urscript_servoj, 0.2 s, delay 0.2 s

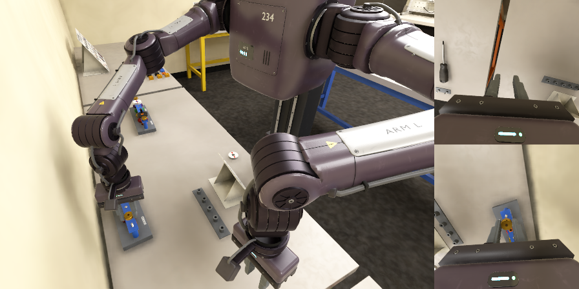R joints 74 1 -97 44 -73 -6 64, 566 -21 124, 0 0 -100, 94 -35 0, 23. L joints 87 69 -102 106 -76 -5 126, 430 344 211, 0 0 -100, 0 -100 0, 28. Torso joints 875. Base. Camera 630 475 699, -49 -63 -60, -79 61 0
servoj([1.2968, 0.0088, -1.6982, 0.7646, -1.2782, -0.1004, 1.1180]) # right
rq_move(201) # right
servoj([1.5223, 1.2080, -1.7778, 1.8438, -1.3259, -0.0883, 2.1950]) # left
rq_move(190) # left
set_torso([0.875])
set_base([0.000, 0.000, 0.0000])

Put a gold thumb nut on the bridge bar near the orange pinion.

servoj([1.2804, -0.0011, -1.7059, 0.7453, -1.2613, -0.1031, 1.1093]) # right
rq_move(254) # right
set_base([0.000, 0.000, 0.0002])
